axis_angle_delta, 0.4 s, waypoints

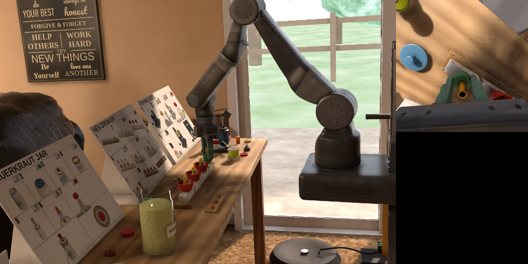R 540 -101 877, 0 0 -100, -68 73 1, 32. Base. Camera -65 1664 1409, 33 -92 -23, -94 -32 -7

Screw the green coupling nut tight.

position: 0.1 0.0 0.0; rotation: -0.01 0.00 -1.00 15.0; gripper: 0.0
base: 0.0 0.0 0.0
